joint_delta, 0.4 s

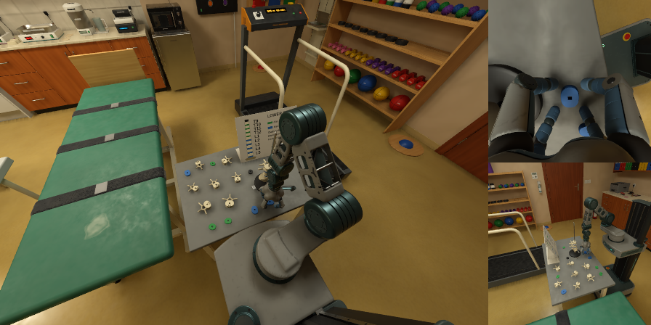R joints 82 -87 43 138 0 0 -110, 320 -143 18, 0 0 -100, -42 91 0, 61, tips 0 -40 158, 40 0 157, 0 40 157, -40 0 157. Torso joints 585. Base. Head -22 52. Camera 11 135 851, 58 -23 -78, -37 -93 0

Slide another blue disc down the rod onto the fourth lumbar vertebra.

R502498504498500499499491t500505500i496500500m500495500r505500500 B500500500
